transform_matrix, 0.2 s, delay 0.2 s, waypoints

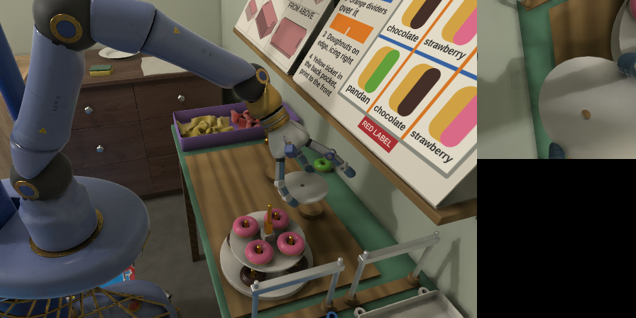R 623 75 161, 58 -22 -78, -72 30 -62, 130, tips 0 -82 147, 58 33 146, -61 35 146. Base. Camera 515 -483 619, -8 80 -59, 99 10 0
matrix: -0.371 -0.724 0.582 0.623 -0.929 0.299 -0.219 0.075 -0.015 -0.621 -0.783 0.161; gripper: 0.130; thumb: 0.000 -0.082 0.147; index: 0.058 0.033 0.146; middle: -0.061 0.035 0.146
base: 0.000 0.000 0.000

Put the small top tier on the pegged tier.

matrix: -0.373 -0.749 0.548 0.585 -0.928 0.306 -0.214 0.018 -0.007 -0.588 -0.809 0.222; gripper: 0.115; thumb: 0.000 -0.081 0.147; index: 0.041 0.031 0.147; middle: -0.043 0.033 0.148
